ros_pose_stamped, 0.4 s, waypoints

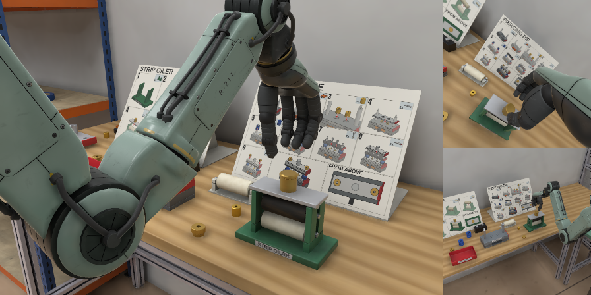R 636 -71 210, 0 1 -100, 100 -3 0, 44, tips 20 25 149, 27 87 150, 5 89 150, -16 89 145. Base. Camera 45 -358 428, 77 55 -33, 57 -82 -1
pose: {position: {x: 0.6365, y: -0.0709, z: 0.2102}, orientation: {x: -0.719, y: -0.695, z: -0.001, w: 0.003}}
gripper: {position: 0.0444}
thumb: {thumb_x: 0.0195, thumb_y: 0.0245, thumb_z: 0.1486}
index: {index_x: 0.0271, index_y: 0.0874, index_z: 0.1501}
middle: {middle_x: 0.0053, middle_y: 0.0885, middle_z: 0.1498}
ring: {ring_x: -0.0161, ring_y: 0.0895, ring_z: 0.1455}
base: {forward: 0.0000, left: 0.0000, turn_left: 0.000}

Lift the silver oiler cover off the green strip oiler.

pose: {position: {x: 0.6359, y: -0.0959, z: 0.2063}, orientation: {x: -0.719, y: -0.695, z: 0.000, w: 0.000}}
gripper: {position: 0.0452}
thumb: {thumb_x: 0.0197, thumb_y: 0.0239, thumb_z: 0.1489}
index: {index_x: 0.0271, index_y: 0.0883, index_z: 0.1506}
middle: {middle_x: 0.0053, middle_y: 0.0884, middle_z: 0.1498}
